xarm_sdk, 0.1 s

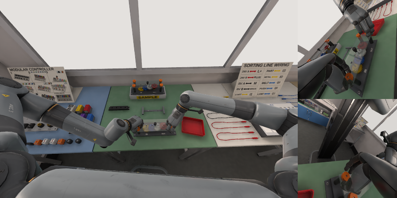R 388 -135 900, 0 0 -100, -75 66 0, 31, tips 16 23 123, 26 71 124, 6 71 124, -13 40 67. L 367 88 900, 1 1 -100, -86 51 0, 18, tips 17 -28 123, 25 -64 125, 6 -62 124, -14 -42 56. Base. Camera 126 4 1505, 62 4 -78, 6 -100 0
right.set_servo_cartesian([388.5, -135.0, 900.4, 179.8, -0.1, -131.6])
right.set_gripper_position(276)
right.move_thumb(16.3, 22.9, 123.3)
right.move_index(25.7, 70.6, 124.3)
right.move_middle(5.6, 70.6, 124.0)
right.move_ring(-13.1, 40.1, 66.6)
left.set_servo_cartesian([367.1, 87.7, 900.0, -179.7, 0.9, -120.9])
left.set_gripper_position(160)
left.move_thumb(16.6, -28.5, 123.2)
left.move_index(25.0, -63.7, 124.6)
left.move_middle(5.6, -62.4, 124.0)
left.move_ring(-13.5, -42.3, 56.3)
base.move(0.0, 0.0, 0.0)

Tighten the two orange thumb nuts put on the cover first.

right.set_servo_cartesian([388.6, -135.0, 900.3, 179.8, -0.1, -131.6])
right.set_gripper_position(198)
right.move_thumb(16.3, 27.9, 123.3)
right.move_index(25.7, 66.6, 124.3)
right.move_middle(5.6, 66.6, 124.0)
right.move_ring(-13.2, 40.1, 65.9)
left.set_servo_cartesian([368.2, 88.7, 899.9, -179.8, 0.9, -130.4])
left.set_gripper_position(29)
left.move_thumb(20.0, -58.4, 111.1)
left.move_index(24.0, -46.9, 118.7)
left.move_middle(5.6, -48.5, 117.9)
left.move_ring(-13.3, -42.1, 56.6)
base.move(0.0, -0.1, 0.0)
